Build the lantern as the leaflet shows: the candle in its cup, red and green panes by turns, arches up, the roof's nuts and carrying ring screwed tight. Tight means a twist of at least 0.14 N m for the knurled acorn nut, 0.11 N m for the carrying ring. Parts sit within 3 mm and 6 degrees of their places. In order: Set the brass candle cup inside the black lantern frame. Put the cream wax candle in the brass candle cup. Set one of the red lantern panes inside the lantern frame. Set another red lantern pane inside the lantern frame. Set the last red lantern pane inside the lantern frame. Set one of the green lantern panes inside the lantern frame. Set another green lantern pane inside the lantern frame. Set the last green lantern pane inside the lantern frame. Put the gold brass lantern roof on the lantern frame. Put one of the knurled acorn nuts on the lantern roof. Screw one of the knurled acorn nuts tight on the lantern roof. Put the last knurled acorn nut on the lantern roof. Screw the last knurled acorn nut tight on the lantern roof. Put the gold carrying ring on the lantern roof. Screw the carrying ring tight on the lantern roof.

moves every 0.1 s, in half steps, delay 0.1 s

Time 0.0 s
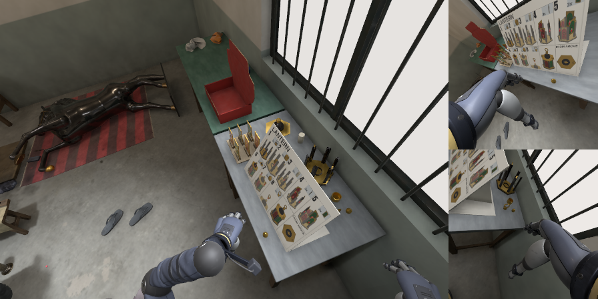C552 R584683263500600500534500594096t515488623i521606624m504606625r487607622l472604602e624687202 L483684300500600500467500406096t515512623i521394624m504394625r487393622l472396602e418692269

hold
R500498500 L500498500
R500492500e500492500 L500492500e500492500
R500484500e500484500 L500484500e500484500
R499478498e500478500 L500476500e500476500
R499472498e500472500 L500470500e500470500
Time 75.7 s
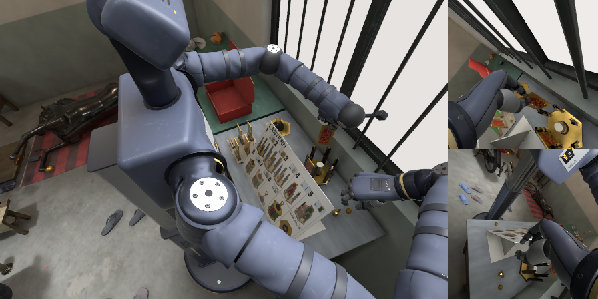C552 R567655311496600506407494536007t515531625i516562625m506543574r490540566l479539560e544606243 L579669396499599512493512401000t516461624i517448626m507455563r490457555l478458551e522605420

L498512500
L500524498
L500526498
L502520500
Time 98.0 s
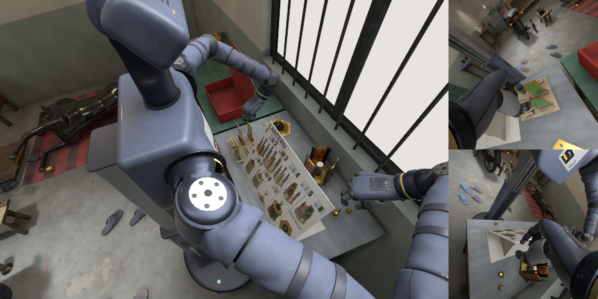C552 R566655311496600506407494536007t515531625i516562625m506543574r490540566l479539560e544606243 L503696443494600497589507545010t515471624i515435625m506456575r490460566l478461560e465613474

hold
hold
L498514500e504500499
L498528498e509506496
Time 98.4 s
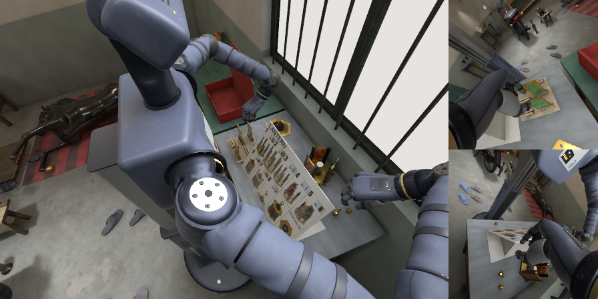C552 R567655311496600506407494536007t515531625i516562625m506543574r490540566l479539560e544606243 L503696443494600497589507545010t515471624i515435625m506456575r490460566l478461560e465613474

L498534500
L498532500
L498528500
L498522500t500496500i500504500
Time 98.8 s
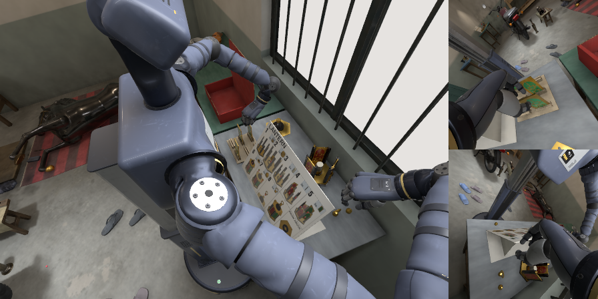C552 R567655311496600506407494536007t515531625i516562625m506543574r490540566l479539560e544606243 L502702443493600497589507545010t515471624i515435625m506456575r490460566l478461560e467616473

L500514500t500495500i500505500
L500508500t500495500i500505500
Lt500495500i501505500
L500500500t500496500i501505500
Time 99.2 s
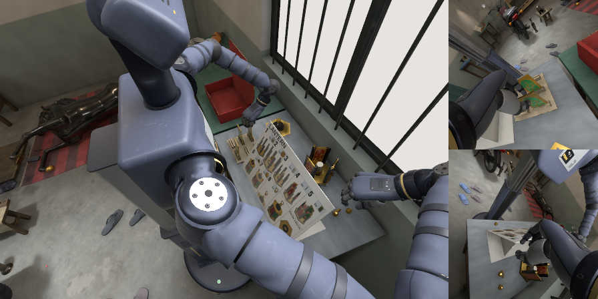C552 R567655311496600506407494536007t515531625i516562625m506543574r490540566l479539560e544606243 L502706443494600497589507545004t515467624i516440625m506456574r490460566l478461560e467617472

Lt500496500i501505500
Lt500495500i500505500
L500496500t500495500i500505500
L500482500t500497500
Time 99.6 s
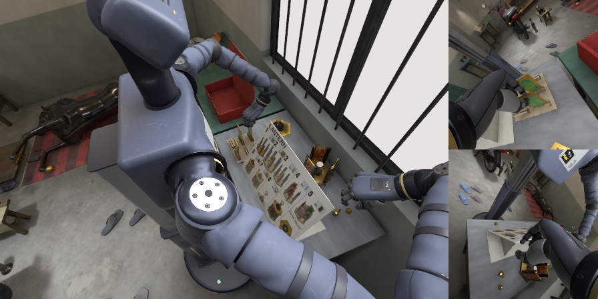C552 R567655311496600506407494536007t515531625i516562625m506543574r490540566l479539560e544606243 L502706443494600497589507545000t515462625i516445626m506456574r490460566l478461560e467617472

L500466500t500496498i501505498m500500499l501500499
L500462500t501492496i502509496m500500497r500500497l501500498
L500462500500496500500t501488495i502511495l501500497
L502456498500484500500m500500497r500500497
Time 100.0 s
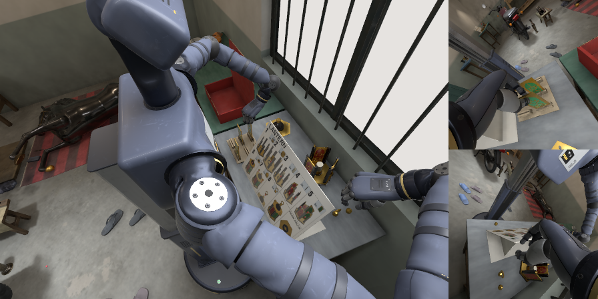C552 R567655311496600506407494536007t515531625i516562625m506543574r490540566l479539560e544606243 L502699443494600497589507545000t515461624i517447625m506456573r490460564l479461559e466615473

L505446497500470500500m500500497r500500497l501500497
L512430492500452502500m500500497r500500497
L519420487500440502500m500500497r500500497l500500498e464462515
L528424481500434500500m500500497r500500497l500500498
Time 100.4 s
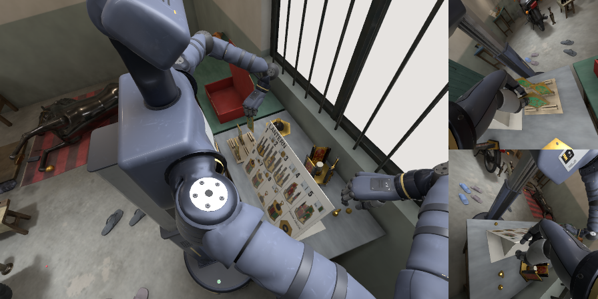C552 R567655311496600506407494536007t515531625i516562625m506543574r490540566l479539560e544606243 L504686442494600496574507567000t515461624i517448625m506456569r490460561l479461555e460610476

L535436476500432500500
L540448471498432500500m500500497r500499498l500499498
L545458468498432500500
L547470467500432500500m500500497r500499498
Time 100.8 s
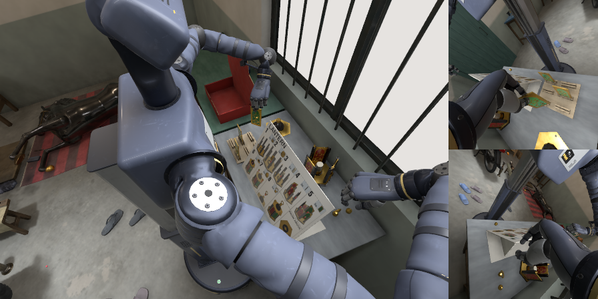C552 R567655311496600506407494536007t515531625i516562625m506543574r490540566l479539560e544606243 L512673437497600494532507594000t515461624i517448625m506456565r490460558l479460553e453604478

L549478467500432500500m500499498r500499499l500499499
L550484465498432500500
L553488462498430498500t502489496m500499499r499499499l500499499e489490502
L556492462500430498500e498490502
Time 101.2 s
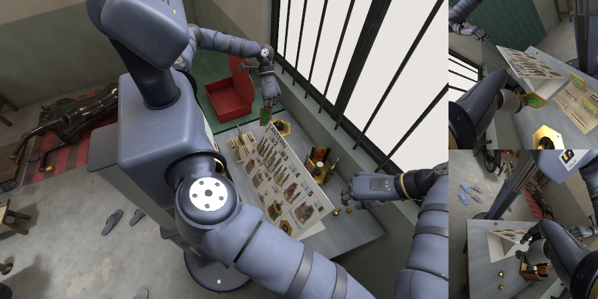C552 R567655311496600506407494536007t515531625i516562625m506543574r490540566l479539560e544606243 L523668429500600492483507598000t515461624i517448625m506455563r490459557l478459552e450603478

L558494465502432498500e504496501
L554496466500434498500r500498499e513498498
L550498465500438498500e518494500
L547498467500442498500
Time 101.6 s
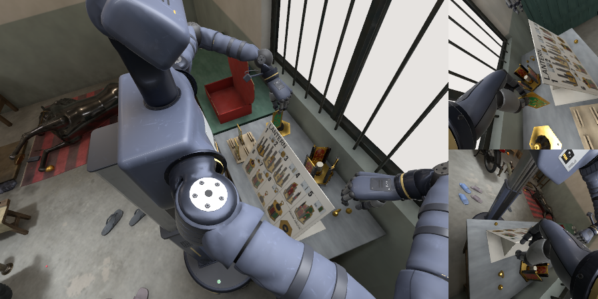C552 R567655311496600506407494536007t515531625i516562625m506543574r490540566l479539560e544606243 L535667422503600494438507578000t515460624i517447625m506455563r490457556l478459551e451602478

L547498467500444498500e534514495
L549498467500442498500e537538489
L554498464500438498500e549556481
L563496460500434498500
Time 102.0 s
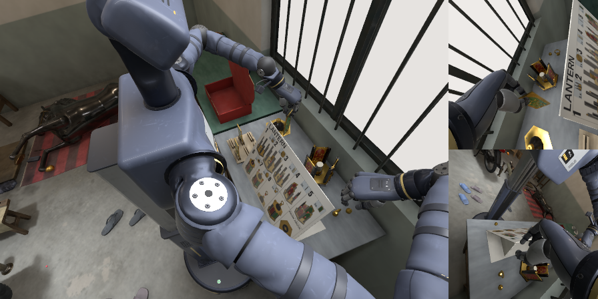C552 R567655311496600506407494536007t515531625i516562625m506543574r490540566l479539560e544606243 L546667415505600496411507545000t515460624i517447625m506455563r490457556l478459551e458605477

L570494455502430498500
L577494452502430498500
L584496445502430498500
L587498440502434498500
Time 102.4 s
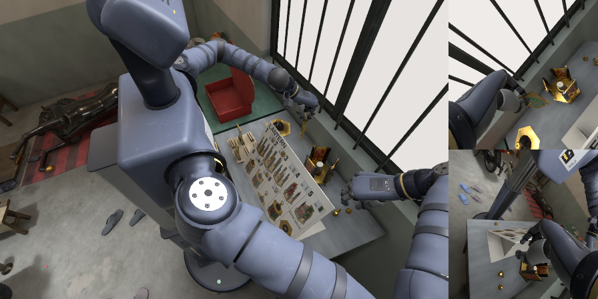C552 R567655311496600506407494536007t515531625i516562625m506543574r490540566l479539560e544606243 L558666407507600498400507503000t515460624i517447625m506455563r490457556l478459551e476617469

L590500438502444498500e618528399
L587504440502456498500e604514398
L583508441502470498500
L571512449502484500500
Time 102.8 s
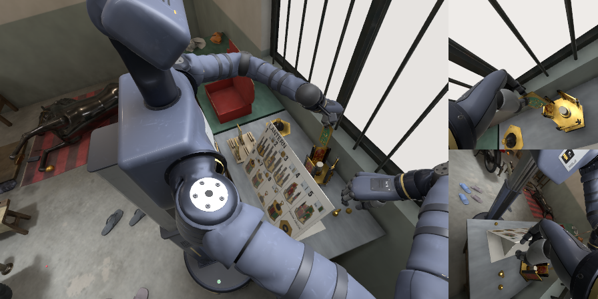C552 R567655311496600506407494536007t515531625i516562625m506543574r490540566l479539560e544606243 L580666393508600501408507460000t515460624i517447625m506455563r490457556l478459551e500623449

L550516465502494500500
L528516481502498498500
L511510494
hold
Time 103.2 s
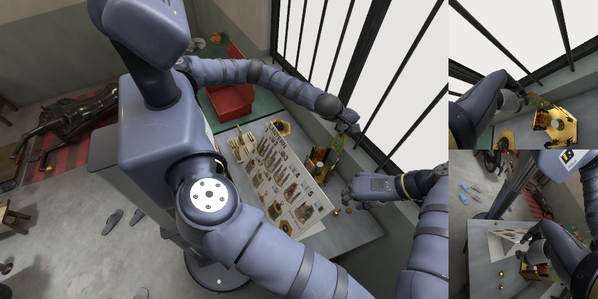C552 R567655311496600506407494536007t515531625i516562625m506543574r490540566l479539560e544606243 L589669386507600503411508456000t515460624i517447625m506455563r490457556l478459551e509624436

L498500500
hold
hold
L500514500502500498500
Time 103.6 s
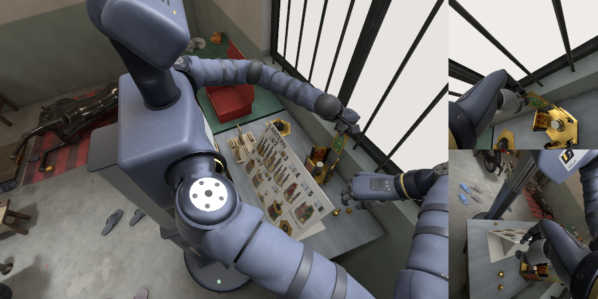C552 R567655311496600506407494536007t515531625i516562625m506543574r490540566l479539560e544606243 L589669386508600503411508456000t515460624i517447625m506455563r490457556l478459551e509625436

L498524502505500497500
L498526502504500499500
L498520502
L498516502
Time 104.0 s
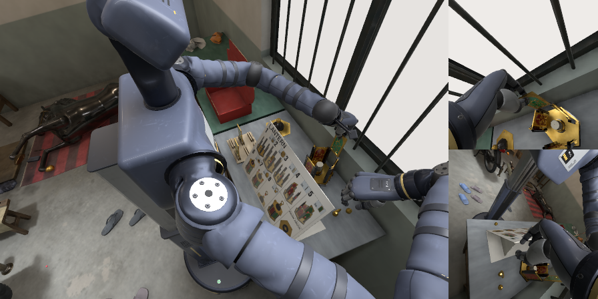C552 R567655311496600506407494536007t515531625i516562625m506543574r490540566l479539560e544606243 L589674387509599505411510456000t515460624i517447625m506455563r490457556l478459551e509627435

L498514502
L500510500
L500504500
hold
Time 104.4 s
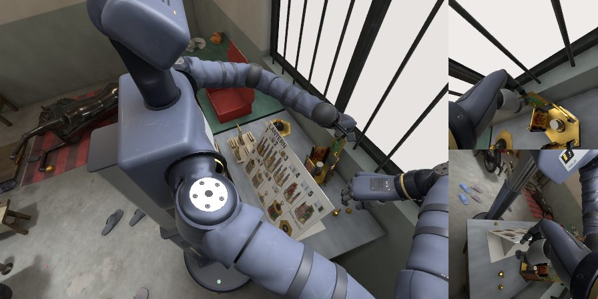C552 R567655311496600506407494536007t515531625i516562625m506543574r490540566l479539560e544606243 L589676387509599505411510456000t515460624i517447625m506455563r490457556l478459551e508628434

hold
L500516500
L502536500502500500500e499508494
L500552500e498514489
L500560500e494520489
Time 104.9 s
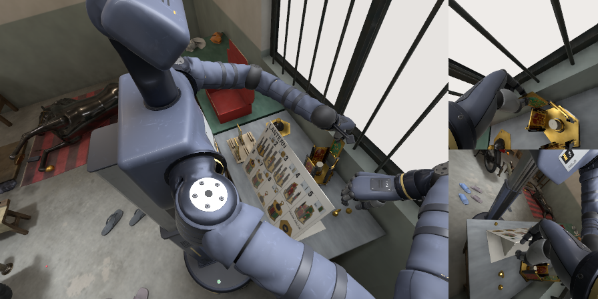C552 R567655311496600506407494536007t515531625i516562625m506543574r490540566l479539560e544606243 L589680387508599506411510456000t515460624i517447625m506455563r490457556l478459551e508629434

L498572500
L498578502
L498568500
L498550500
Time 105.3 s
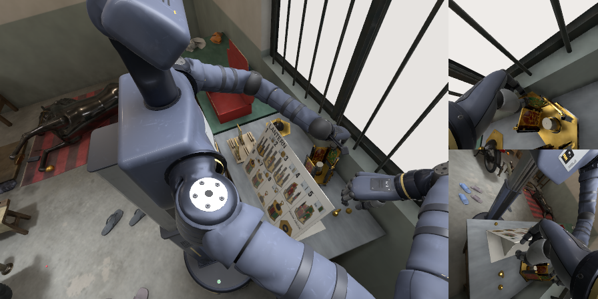C552 R567655311496600506407494536007t515531625i516562625m506543574r490540566l479539560e544606243 L589695387508599506411510456000t515460624i516447625m506455563r490457556l478459551e506635430

L498534498
L498524500t501492498i501508497
Lt501498499i501503499
Lt500501500i500499500
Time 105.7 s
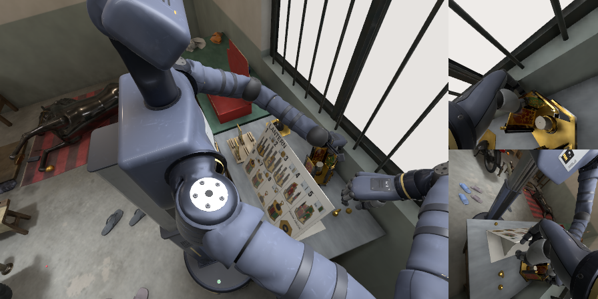C552 R567655311496600506407494536007t515531625i516562625m506543574r490540566l479539560e544606243 L589703387508599506411510456000t515460624i516447625m506455563r490457556l478459551e505638428

Lt500502500i500498500
Lt500503500i499497500
L500498500t500505500i499497500
Lt500506500i499494499m500502504r500502504l500500503
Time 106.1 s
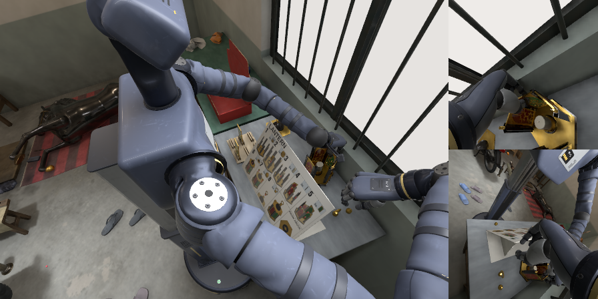C552 R567655311496600506407494536007t515531625i516562625m506543574r490540566l479539560e544606243 L589704387509599506411510456000t515462624i516444626m506455563r490457556l478459551e505639428

Li499495500m500501504l500501503
Lm500500505r500502507l501502506
L500490500m500500503r500501504
L500474500t500501501m500502505r500500504l500500503e506484509
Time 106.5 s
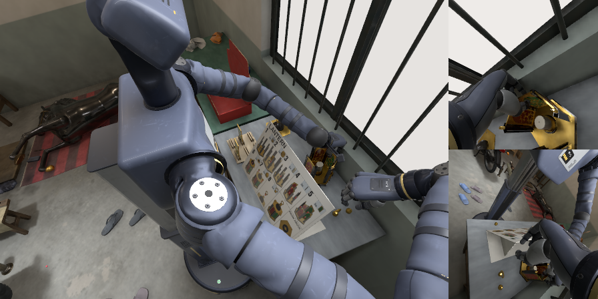C552 R567655311496600506407494536007t515531625i516562625m506543574r490540566l479539560e544606243 L589704387509599506411510456006t515468624i515438625m506456567r490459560l478460555e505639428

L500466502t500504501i500497500m500502504r500500502l500500502
L495468503500502500500m500501504r500500502
L487478512500510502500r500500502
L478484528500520502500m500499502l501500501
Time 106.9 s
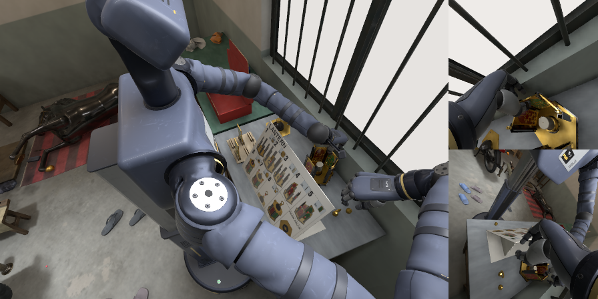C552 R567655311496600506407494536007t515531625i516562625m506543574r490540566l479539560e544606243 L589698387509599506410511457009t515471625i515436626m506458572r490459564l478461559e506636430

L465490552500532500500r500501501
L456492575498548500500
L454492589498560502500e429450612
L455494593500566502500e431434602
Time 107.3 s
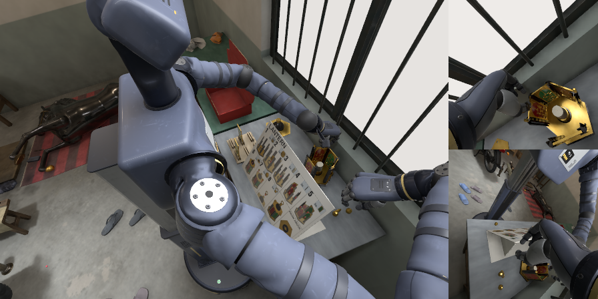C552 R567655311495600506407494536007t515531625i516562625m506543574r490540566l479539560e544606243 L582695397509599504403510479011t515471625i515435626m507457574r490460566l479461559e497632446

L459496584500564502500e441430582
L464498570498560502500
L470498559498554502500
L478498547498542500500e502424523
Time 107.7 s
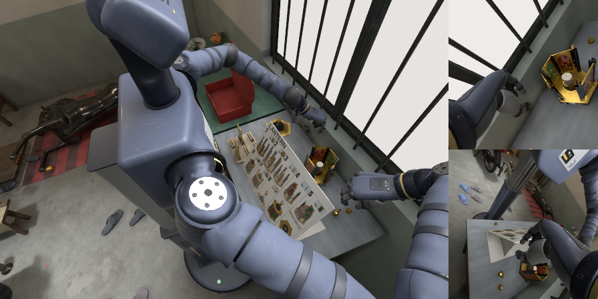C552 R566655311496600506407494536007t515531625i516562625m506543574r490540566l479539560e544606243 L573694414509600500403509525011t515471625i515435626m507457574r490460566l479461560e485618464

L485498536498530500500e512434511
L488500530500524502500e507456505
L488500528500522502500
L487498524500524500500
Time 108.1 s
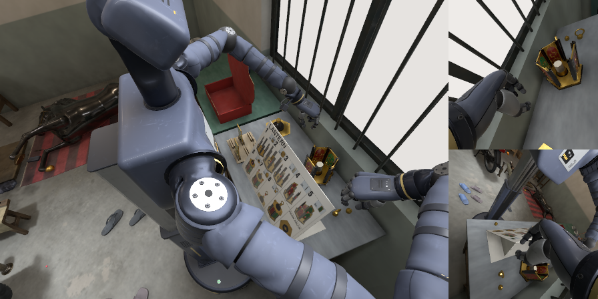C552 R567655311496600506407494536007t515531625i516562625m506543574r490540566l479539560e544606243 L569694422508600497413509548011t515471625i515435626m507457574r490460566l479461560e485605467

L480500529500530500500
L473498542500540500500e453556509
L467496551500548500500
L461498553500556500500
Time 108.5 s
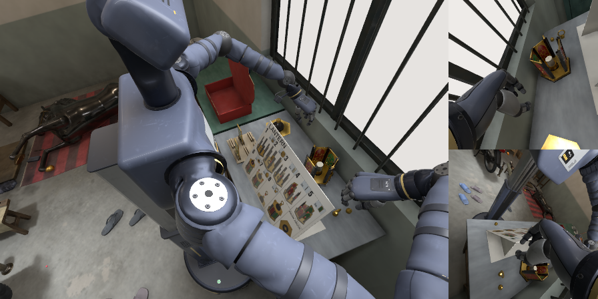C552 R567655311496600506407494536007t515531625i516562625m506543574r490540566l479539560e544606243 L566694428507600496423508563011t515471625i515435626m507457574r490460566l479461560e478612469

L455496552500564500500
L445496548500568502500
L438496543502568502500
L429498529502568502500e504492501
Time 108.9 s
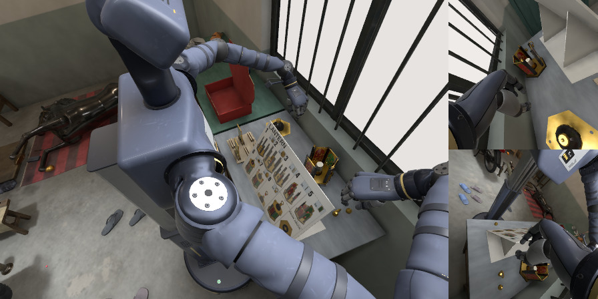C552 R567655311496600506407494536007t515531625i516562625m506543574r490540566l479539560e544606243 L555693440504600492461509592011t515471625i515435626m507457574r490460566l479461560e475617469

L424498515502568500500e501488504
L420498500502568500500
L417498487502568502500
L415500475504568503500
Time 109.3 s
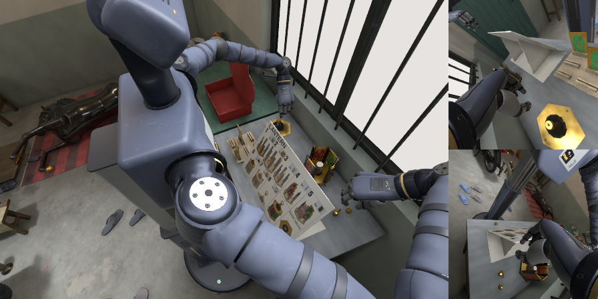C552 R567655311496600506407494536007t515531625i516562625m506543574r490540566l479539560e544606243 L539692444501600491509508599011t515471625i515435626m507457574r490460566l479461560e474615470

L414500460504568503500
L412498452502568500500e490488508
L411496447502566500500e488488508
L409496443502558500500e486490507
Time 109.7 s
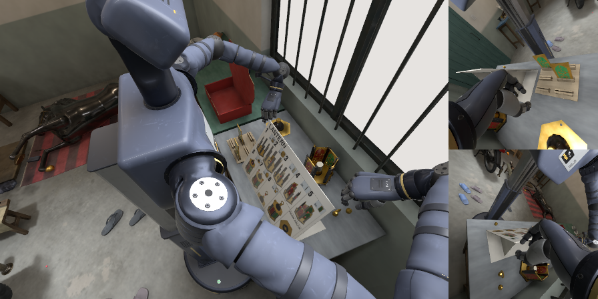C552 R567655311495600506407494536007t515531625i516562625m506543574r490540566l479539560e544606243 L521692437497600493555508583011t515471625i515435626m507457574r490460566l479461560e470614472

L412498442502552500500
L412498440502542502500
L413502438502534502500
L417508445500522500500
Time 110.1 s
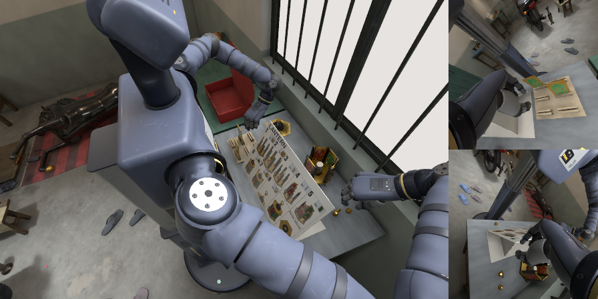C552 R567655311496600506407494536007t515531625i516562625m506543574r490540566l479539560e544606243 L502691424494600496582507556011t515471625i515435626m507457574r490460566l479461560e467613473

L425512454500512500500
L445518471
L464522487500502502500e494504501
L482518496
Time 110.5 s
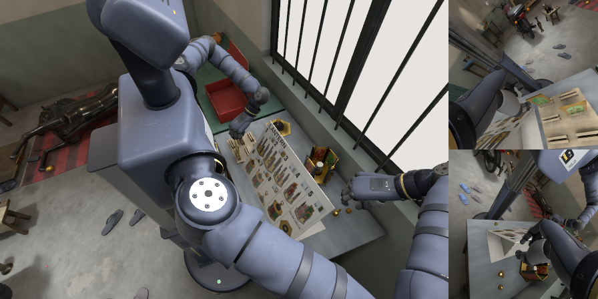C552 R567655311496600506407494536007t515531625i516562625m506543574r490540566l479539560e544606243 L487694415494600497588506547011t515471625i515435626m507457574r490460566l479461560e463615474

hold
hold
hold
L500514502
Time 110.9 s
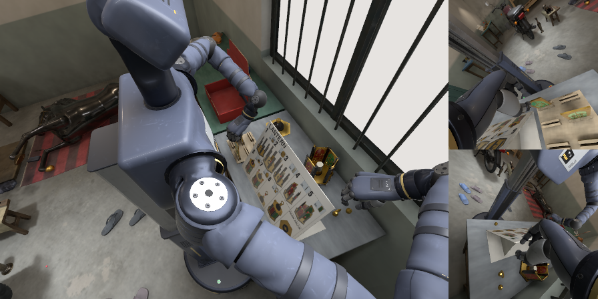C552 R567655311496600506407494536007t515531625i516562625m506543574r490540566l479539560e544606243 L484696414493600497588507546011t515471625i515435626m507457574r490460566l479461560e463615474

L502528502498502498500
L502532502
L501530504
L500528502
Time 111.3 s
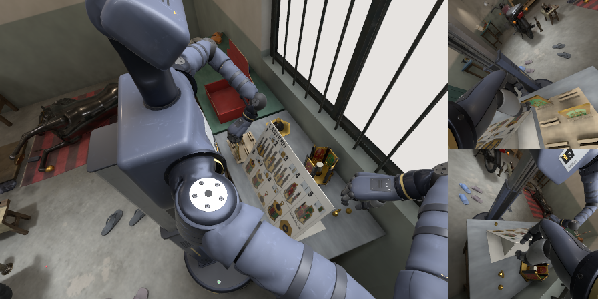C552 R567655311496600506407494536007t515531625i516562625m506543574r490540566l479539560e544606243 L485700415494600497589507546011t515471625i515435626m507457574r490460566l479461560e464617473

L500522500t500494500i500505500
L500514500i500506500
Lt500494500i500506500
Lt500494500i501506500
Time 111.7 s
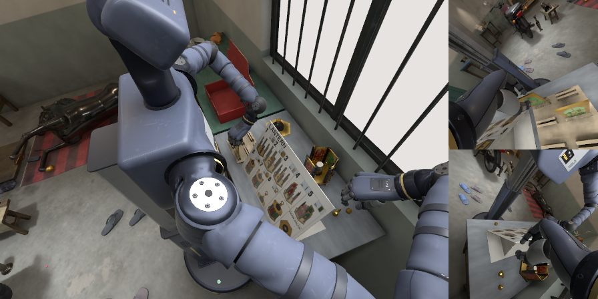C552 R567655311496600506407494536007t515531625i516562625m506543574r490540566l479539560e544606243 L485705415494600496589507546005t515467625i515439626m507457574r490460566l479461560e464619472

L500500500t500494500i501506500
Lt500494500i501506500
Li500505499
L500496500t501494498i501506498
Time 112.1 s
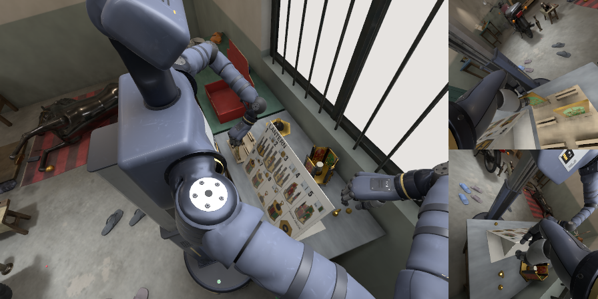C552 R567655311496600506407494536007t515531625i516562625m506543574r490540566l479539560e544606243 L485706415494600496589507545000t515461625i516445626m507457574r490460566l479461560e464619472

L500480500t501490496i502510496m500500497r500500497l500500498
L500460500t501487495i502512495
L498434500500496500500m500500497r500500497l501500497
L498410498500492500500i502512496m500500497r500500497
